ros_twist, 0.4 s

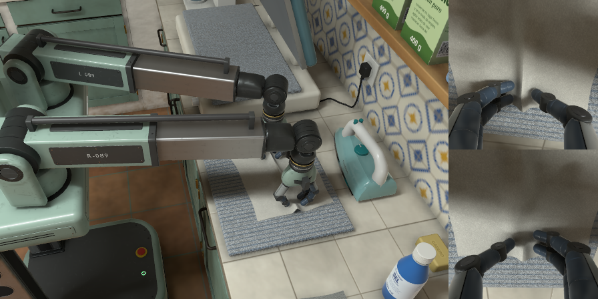R 678 -279 910, 1 0 -100, 100 8 1, 27, tips 0 -21 143, 12 23 145, -12 23 145. L 665 -98 909, 2 0 -100, -100 -8 -2, 25, tips 0 20 143, 12 -21 145, -12 -22 145. Camera 339 -891 1816, 16 67 -72, 97 -23 0

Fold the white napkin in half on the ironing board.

right_twist: {linear: {x: 0.001, y: 0.000, z: -0.001}, angular: {x: 0.00, y: 0.00, z: 0.00}}
right_gripper: {position: 0.005}
right_thumb: {thumb_x: 0.000, thumb_y: 0.014, thumb_z: -0.003}
right_index: {index_x: 0.000, index_y: -0.016, index_z: -0.003}
right_middle: {middle_x: 0.000, middle_y: -0.014, middle_z: -0.003}
left_twist: {linear: {x: 0.001, y: 0.000, z: 0.000}, angular: {x: 0.00, y: 0.00, z: 0.00}}
left_gripper: {position: 0.004}
left_thumb: {thumb_x: 0.000, thumb_y: -0.013, thumb_z: 0.001}
left_index: {index_x: 0.000, index_y: 0.016, index_z: 0.001}
left_middle: {middle_x: 0.000, middle_y: 0.016, middle_z: 0.000}
